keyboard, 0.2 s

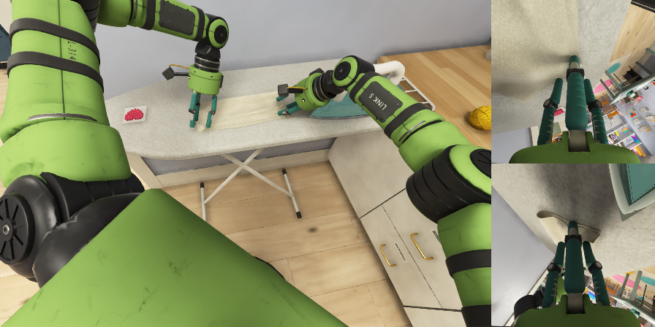R 120 426 493, -47 75 46, 54 66 -53, 38. L -138 428 428, -25 88 -40, 49 -24 -84, 43. Camera 1330, 0 84 54, 100 0 0

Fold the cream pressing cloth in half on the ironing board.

R> r10 L> r9
